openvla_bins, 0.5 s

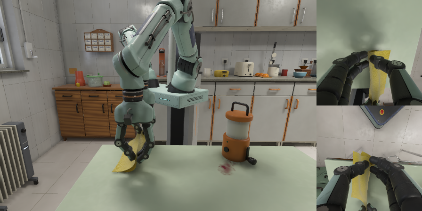R -69 101 736, 1 97 24, 100 0 -1, 0, tips 0 -11 178, 15 9 179, -15 11 179. L -70 154 537, 1 97 25, -100 1 1, 1, tips 0 12 178, 15 -13 179, -15 -11 179. Camera 345, 0 -97 -25

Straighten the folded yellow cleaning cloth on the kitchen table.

143 149 134 128 128 128 0 128 128 128 128 128 128 128 128 128 143 150 134 128 128 128 0 128 128 128 128 128 128 128 128 128
